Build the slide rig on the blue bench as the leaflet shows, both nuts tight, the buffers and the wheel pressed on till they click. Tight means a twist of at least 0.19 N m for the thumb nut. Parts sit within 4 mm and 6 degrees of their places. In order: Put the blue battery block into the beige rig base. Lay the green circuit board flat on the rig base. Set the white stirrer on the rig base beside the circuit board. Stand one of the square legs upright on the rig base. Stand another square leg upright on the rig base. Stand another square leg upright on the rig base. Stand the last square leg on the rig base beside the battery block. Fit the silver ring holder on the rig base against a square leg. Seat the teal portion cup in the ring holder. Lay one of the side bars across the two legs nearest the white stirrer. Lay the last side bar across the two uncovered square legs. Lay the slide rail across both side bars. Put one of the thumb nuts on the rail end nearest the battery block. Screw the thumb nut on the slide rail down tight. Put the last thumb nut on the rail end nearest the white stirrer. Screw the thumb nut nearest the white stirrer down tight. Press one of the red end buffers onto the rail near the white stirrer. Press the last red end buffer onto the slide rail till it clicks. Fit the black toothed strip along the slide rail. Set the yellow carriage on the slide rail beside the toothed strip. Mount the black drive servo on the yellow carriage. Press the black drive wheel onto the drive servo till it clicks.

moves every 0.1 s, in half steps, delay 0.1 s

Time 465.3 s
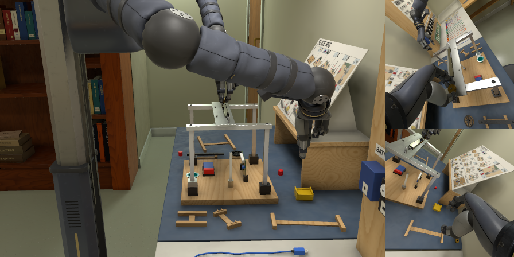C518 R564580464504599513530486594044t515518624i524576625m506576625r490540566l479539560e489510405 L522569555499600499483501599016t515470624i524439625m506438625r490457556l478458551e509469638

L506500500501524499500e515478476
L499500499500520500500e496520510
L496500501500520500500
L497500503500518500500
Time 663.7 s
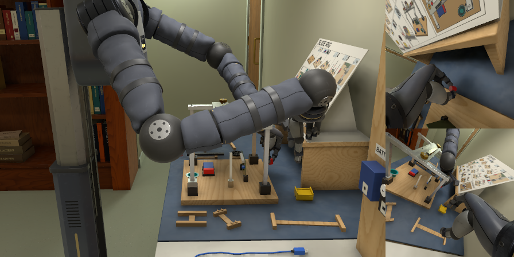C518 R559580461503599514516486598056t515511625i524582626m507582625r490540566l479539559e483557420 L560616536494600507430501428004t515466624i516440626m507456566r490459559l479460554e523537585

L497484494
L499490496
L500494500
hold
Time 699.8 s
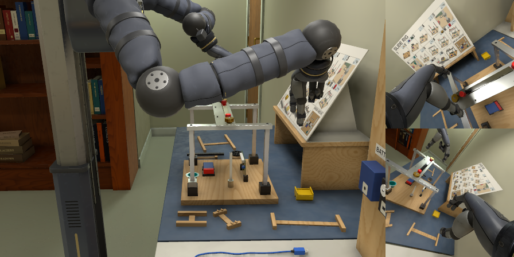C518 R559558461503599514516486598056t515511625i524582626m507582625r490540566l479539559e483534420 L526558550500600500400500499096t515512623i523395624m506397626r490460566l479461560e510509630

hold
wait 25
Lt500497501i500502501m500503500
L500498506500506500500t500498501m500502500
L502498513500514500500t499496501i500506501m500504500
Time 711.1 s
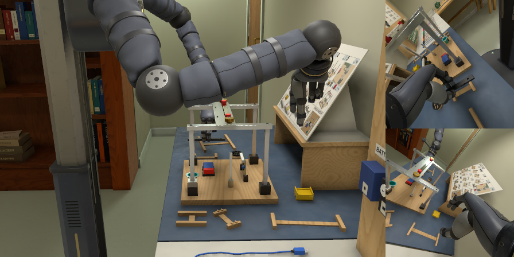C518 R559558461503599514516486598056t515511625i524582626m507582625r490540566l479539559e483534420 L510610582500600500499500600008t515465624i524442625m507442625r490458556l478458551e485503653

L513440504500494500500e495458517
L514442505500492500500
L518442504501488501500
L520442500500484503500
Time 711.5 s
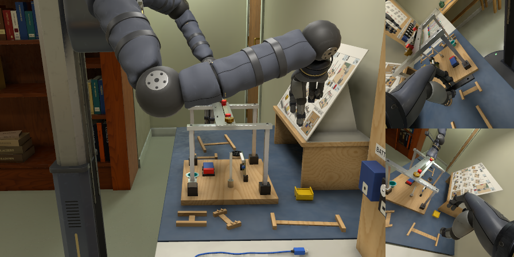C518 R559558461503599514516486598056t515511625i524582626m507582625r490540566l479539559e483534420 L513598583501600500495500600008t515465624i524442625m507442625r490458556l478458551e484496656

L520440500499484501500
L518438498500484500500t502490497i499505499r500499499
L518438498500482500500
L521440498500482500500e485470510
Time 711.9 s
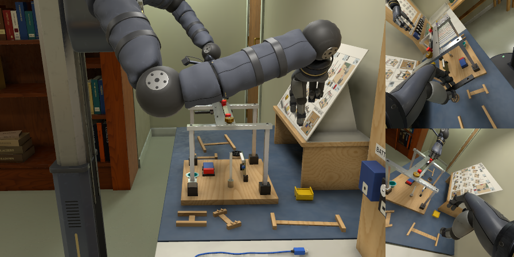C518 R559558461503599514516486598056t515511625i524582626m507582625r490540566l479539559e483534420 L517583583500600500481500598008t515465624i524442626m507442625r490457556l478458551e478488660

L521440498500484500500
L523442497500484500500
L521448493500482500500
L517456486500480500500
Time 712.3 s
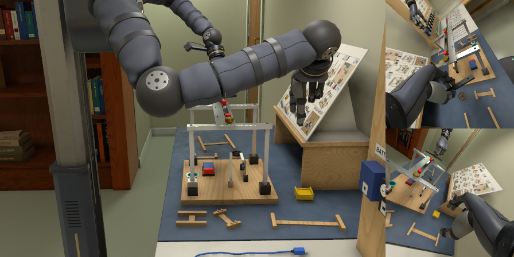C518 R559558461503599514516486598056t515511625i524582626m507582625r490540566l479539559e483534420 L522572583500600500470500595008t516465624i524442626m507442625r490457556l478458551e476484661

L512468479500476500500
L511478472500474500500
L509484467500474500500
L509488467500472500500
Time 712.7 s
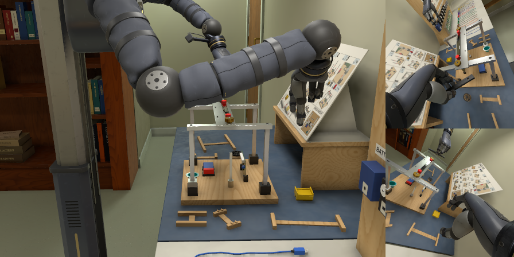C518 R559558461503599514516486598056t515511625i524582626m507582625r490540566l479539559e483534420 L525564578500600500452500588008t516465624i524442626m507442625r490457556l478458551e478483661

L508488469500472500500
L507486470500472500500
L507484470500472500500
L507484467500474500500
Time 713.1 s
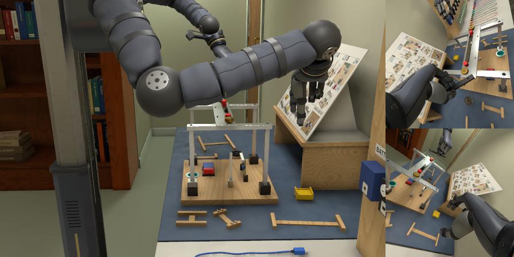C518 R559558461503599514516486598056t515511625i524582626m507582625r490540566l479539559e483534420 L527561571500600500435500576008t516465624i524442626m507442625r490457556l478458551e483486659

L508484469500474500500
L508486469500472500500
L504490465500472500500e543514473
L498494462500474500500e548518465
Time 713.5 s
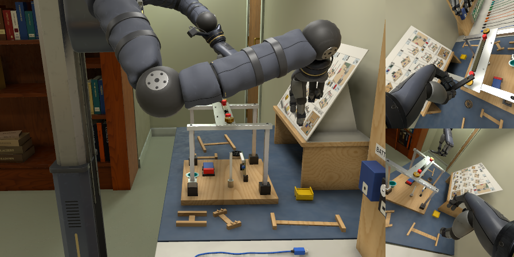C518 R559558461503599514516486598056t515511625i524582626m507582625r490540566l479539559e483534420 L529558564500600500421499561008t516465624i524442626m507442625r490457556l478458551e491490654

L491500455500474500500e552528458
L485504449500472500500e559536448
L484504445500472500500
L482506444500474500500
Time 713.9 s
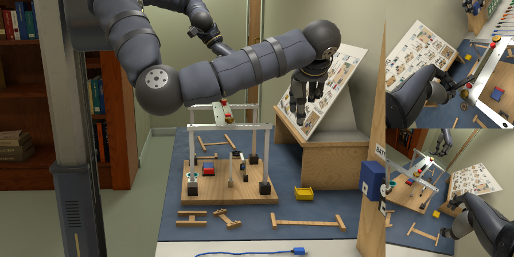C518 R559558461503599514516486598056t515511625i524582626m507582625r490540566l479539559e483534420 L527558554500600500410500543008t516465624i524442626m507442625r490457556l478458551e503497643

L479506444500474500500
L479508447500472500500
L478506448501472499500
L478506451501474499500e537540413
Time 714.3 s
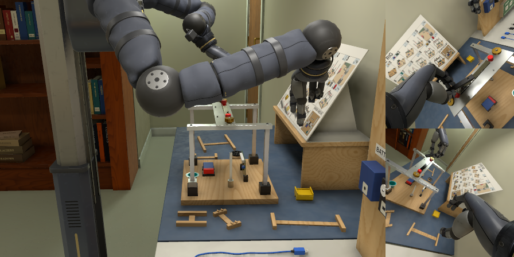C518 R559558461503599514516486598056t515511625i524582626m507582625r490540566l479539559e483534420 L522559542499600500403500523008t516465624i524442626m507442625r490457556l478458551e513508625

L478512454500476500500e527538418
L481520456500478500500e516540423
L481526462500482500500
L484528471500488500500
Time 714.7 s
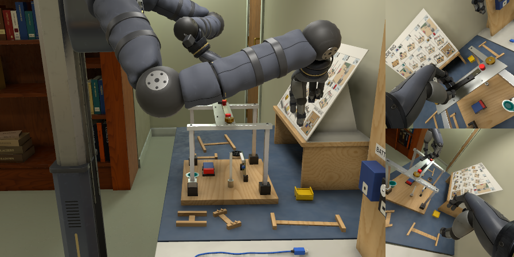C518 R559558461503599514516486598056t515511625i524582626m507582625r490540566l479539559e483534420 L518562531500600500400500506008t516465624i524442626m507442625r490457556l478458551e517516609

L487524479500492500500
L491518486500494500500
hold
hold
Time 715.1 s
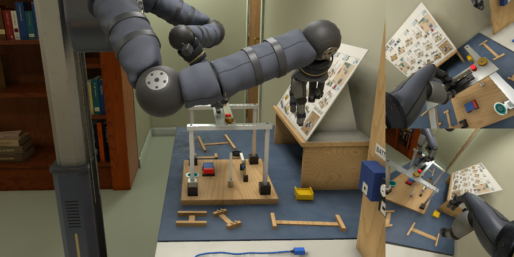C518 R559558461503599514516486598056t515511625i524582626m507582625r490540566l479539559e483534420 L516567527500600500400500500008t516465624i524442626m507442625r490457556l478458551e517520604

hold
hold
L499502501
L499504501499500499500
L497506503499502496500
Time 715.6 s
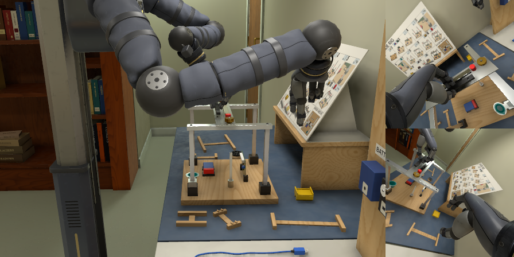C518 R559558461503599514516486598056t515511625i524582626m507582625r490540566l479539559e483534420 L516568527500600499400500500008t516465624i524442626m507442625r490457556l478458551e516520604

L497504503
L499504501499502499500
L500504503497502497500
hold
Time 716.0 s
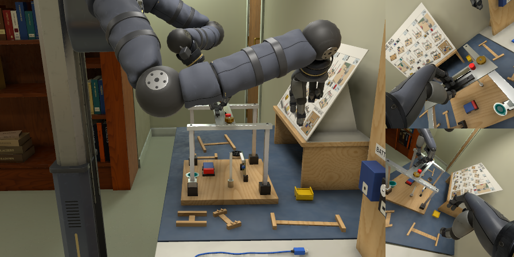C518 R559558461503599514516486598056t515511625i524582626m507582625r490540566l479539559e483534420 L516569528503600498400503502008t516465624i524442626m507442625r490457556l478458551e516521606

hold
L500500500
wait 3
L500502500
L499502499t500491497i499506498
L499502499
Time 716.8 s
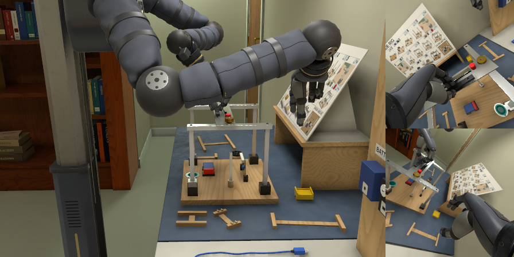C518 R559558461503599514516486598056t515511625i524582626m507582625r490540566l479539559e483534420 L516569528503600498400503502008t516465624i524442626m507442625r490457556l478458551e516521606

L499504499
hold
L500504500
L500504500
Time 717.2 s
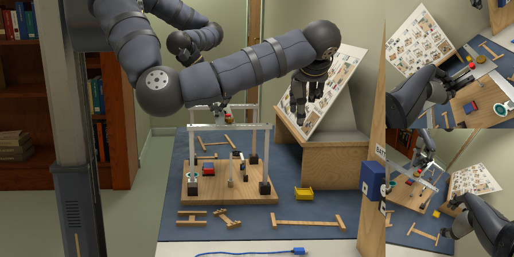C518 R559558461503599514516486598056t515511625i524582626m507582625r490540566l479539559e483534420 L515570527503600498400503502008t515465624i524443626m507442625r490457556l478458551e516521606

hold
L500504500
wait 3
L499504501
L499502501500498500500
L499500501
L499500499
Lt502490497
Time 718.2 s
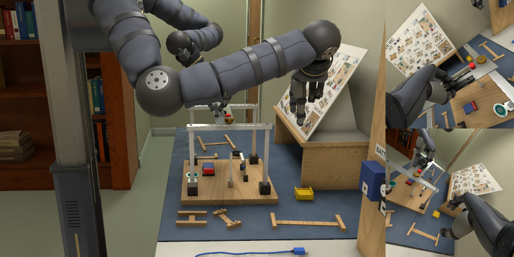C518 R559558461503599514516486598056t515511625i524582626m507582625r490540566l479539559e483534420 L515570528503600497400503501008t515465624i524443626m507442625r490457556l478458551e515522605

L500498500
hold
hold
L501500501500498500500
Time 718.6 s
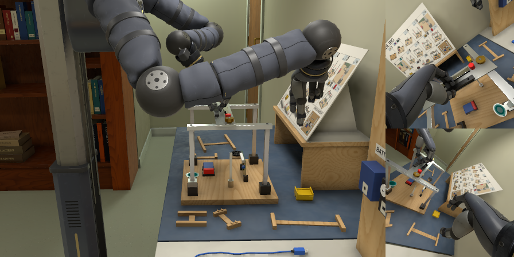C518 R559558461503599514516486598056t515511625i524582626m507582625r490540566l479539559e483534420 L515569527503600498400503501008t516465624i524443626m507442625r490457556l478458551e515522605

hold
hold
L500498500
hold
L500500500500498500500
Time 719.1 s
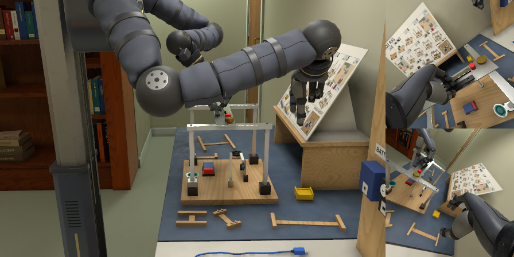C518 R559558461503599514516486598056t515511625i524582626m507582625r490540566l479539559e483534420 L515569528503600498400503500008t516465624i524443626m507442625r490457556l478458551e515522605

hold
hold
L500500500
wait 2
L500500500
hold
L500502500
hold
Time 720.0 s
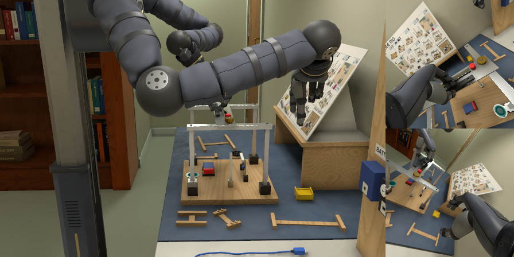C518 R559558461503599514516486598056t515511625i524582626m507582625r490540566l479539559e483534420 L516569527503600498400503499008t516465624i524443626m507442625r490457556l478458551e515522605

L500502500
L500502500
L500502500
L500502500
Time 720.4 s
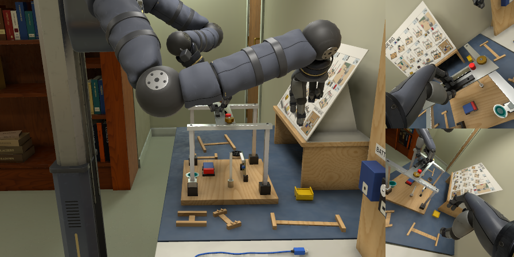C518 R559558461503599514516486598056t515511625i524582626m507582625r490540566l479539559e483534420 L516570527503600498400503499008t516465624i524443626m507442625r490457556l478458551e515522605

hold
L500502500
hold
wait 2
Lt501495499i499503499m500502499
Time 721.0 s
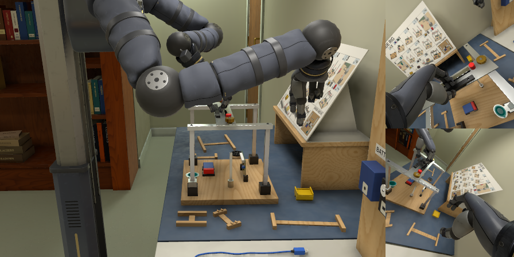C518 R559558461503599514516486598056t515511625i524582626m507582625r490540566l479539559e483534420 L516570527503600498400503499008t516465624i524443626m507442625r490457556l478458551e515522605

L499500501t500501500i500501500m500501500
Lt500501500i500498500m500498500
Lt500502500i500497500m500497500
Lt500502500i500497500m500496500
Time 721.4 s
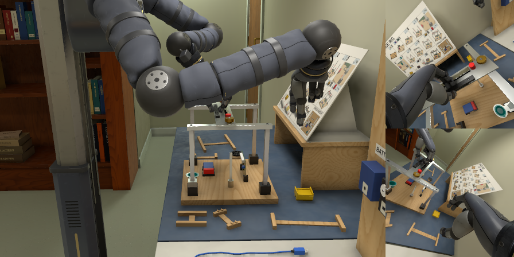C518 R559558461503599514516486598056t515511625i524582626m507582625r490540566l479539559e483534420 L516570527503600498400503499012t515467625i524441626m507441625r490457556l478458551e515522605

L499500499
Lt500500499e503494497
Lt500499500
hold
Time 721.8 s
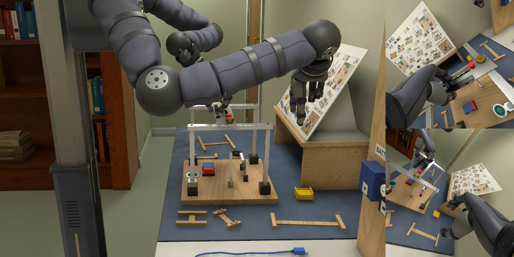C518 R559557461503599514516486598056t515511625i524582626m507582625r490540566l479539559e483534420 L515570527503600498400503499014t515468624i524439626m507439625r490457556l478458551e515522605

hold
Lm500498501
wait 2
L503496500
L503490500
L503484500
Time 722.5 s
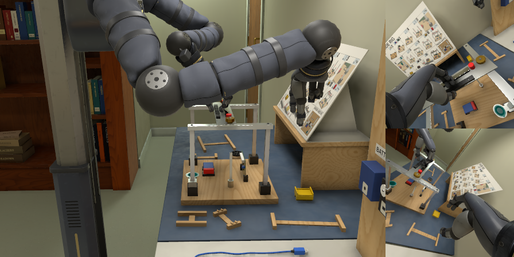C518 R559558461503599514516486598056t515511625i524582626m507582625r490540566l479539559e483534420 L516569527503600498400503499015t515468625i524439626m507438625r490457556l478458551e516521605

L500480500i500498500m500501500r500501501l500501501
L499476501i500499500m500501500r500501502l500500503
L499476501t500501500r500502506l500501503
L499476501r500501504l501503504
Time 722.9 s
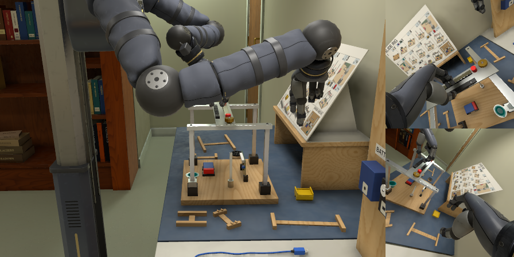C518 R559558461503599514516486598056t515511625i524582626m507582625r490540566l479539559e483534420 L516564527503600498400503499015t515468625i524438626m507438625r490459559l478459554e516520604

L500478500l501502505
L500480500r500502503l500500503
L500484500r500502503l500499503e507490496
L499490501r500501503e507492496
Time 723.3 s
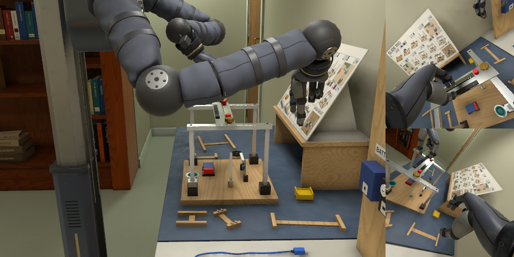C518 R559558461503599514516486598056t515511625i524582626m507582625r490540566l479539559e483534420 L516560527503600498400503499016t515469625i524438626m507438625r490461563l478460558e518518604

L499492501l501500501
Lr500499501
Lr500499501
Lr500499501
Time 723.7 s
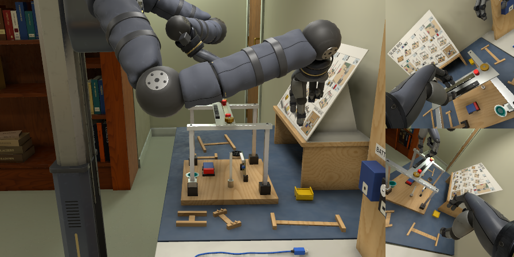C518 R559558461503599514516486598056t515511625i524582626m507582625r490540566l479539559e483534420 L516559528503600498400503499016t515469625i524438626m507438625r490460565l479460559e518518604

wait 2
Rt501497500i499504500m499496498
Rt500490501i496511501m498482489
Rt500483500i494518500m499468473
Rt500482498i494517498m500469461
Rt500487497i495510497m503482464
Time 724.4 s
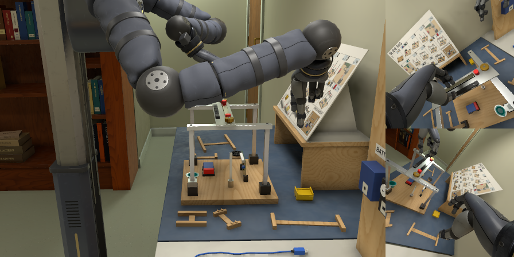C518 R559558461503599514516486598064t515497625i519599626m504554604r490540566l479539559e483534420 L516559528503600498400503499016t515469625i524438626m507438625r490460566l479460559e518518604

Rt500493498
hold
Rm500500497
hold
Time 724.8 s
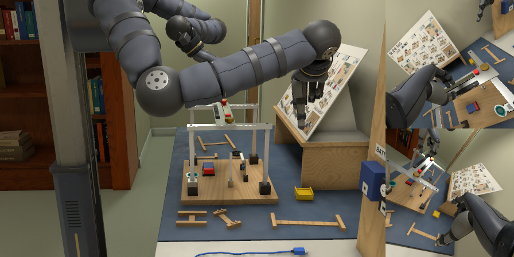C518 R559558461503599514516486598070t515488623i515603625m506543575r490540566l479539559e483534420 L515559528503600498400503499016t515469625i524438626m507438625r490460566l479460559e518518604

R500502500t500502501i500501500 L501500501t500501500i500499500m500498500
R500510506499500499500 L506498511500504500500
R500520511496500496500t501506502i500499501 L513496527500510500500t500503500i500497500m500497500
R505534518496498493500t501510503i500494502m500500499r500500499 L523494542501516501500
R506546523496498490500t500502501i500495501m500501500r499500500 L530492552503518503500t500503500i500497500m500497500
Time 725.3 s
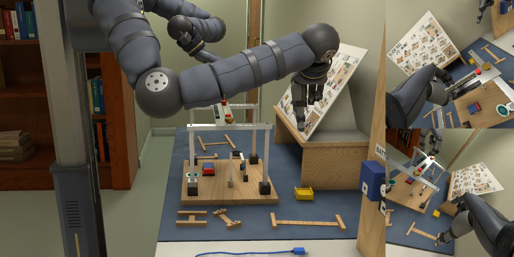C518 R559561462505599512515487598066t515492624i515602625m506543574r490540566l479539559e482536421 L518559531503600498400503504020t515471625i524436626m507436625r490460566l479460559e517514612

R506550523494498489500t499500500i500499500m500500501r499500500 L531488558503520503500t500503500i500497500m500497500e480448589
R505550521494498489500t500504501i500497501m500500499r500500499l500500499 L528486558501522501500t500503500m500497500e472444592
R503550520497498489500t500503500i500502499m500499500r501500500l500500501 L525488558501522501500t500504500i500496500m500496500
R502550521497500489500t500506499i500498498l500500501 L525492558501522501500
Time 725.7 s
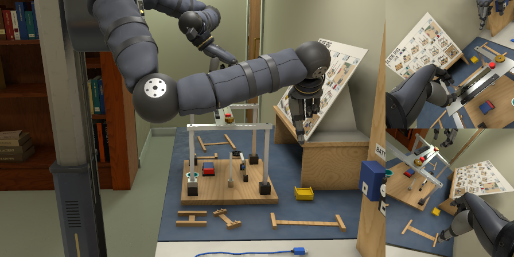C518 R561572467512599509513490599058t515496625i515595627m506544574r490540565l479539559e480540424 L524556544501600500402501520027t515474625i524432626m507432625r490460566l479460559e511503631

R503550523494500489500t500499499i500502499m500500501 L523498553500526503500t500503500i500497500m500497500
R505548524494498489500t500504500i500496500m500500498r500500499l500500498 L522506552499528501500t500503500i500497500m500498500
R506550523496498487500t500503500i500496500m500501500r499500500l500500499 L523512553500528500500
R503552523496498487500t500508500i500492500r500500501 L525514552500528500500t500502500i500498500m500498500
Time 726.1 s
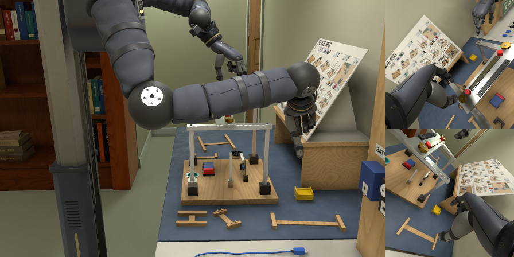C518 R562583472520598506511492599053t515500625i515593626m506543573r490540565l479539559e477543428 L529557556500600500408500539035t515478625i524428626m507428625r490460566l479460559e498495647

R503552520494498489500t500509499i500492499m500500501r500500501l500500501 L525510552499528499500
R503550520496498490500t500501500i500498500 L525508552500528500500t500502500i500498500m500498500
R507546524497500492500t500508500i500491500m500500498r500500498l500501498 L523508553500528500500e458464532
R512546528497500494500t500499500i500499500m500500501r499500500l501500500 L525506555500528500500t500503500i500498500m500498500
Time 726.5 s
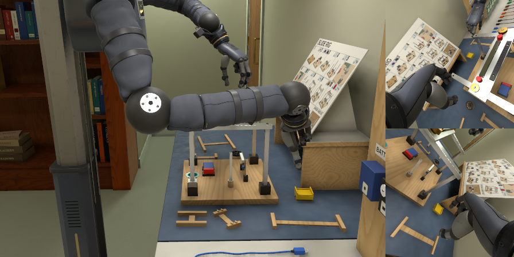C518 R563594476528596503509495599043t515507625i515586626m506544574r490540566l478539560e475547433 L534559567500600500418499558039t515480625i524426626m507426625r490460566l479460559e488488656

R515544531499500496500t500504500i500496500m500500499r500500499l501500500 L523512553500528500500
R516542532499498496500t500501500i500501500m500500501r500500501l500500501 L522520549500528500500t500503500i500498500m500497500
R516540532497498494500i500496500 L523532548500528500500
R515538531497500494500t500507499i500491499m500500498r500500498l500500499 L526540548500528500500t500503500i500497500m500497500
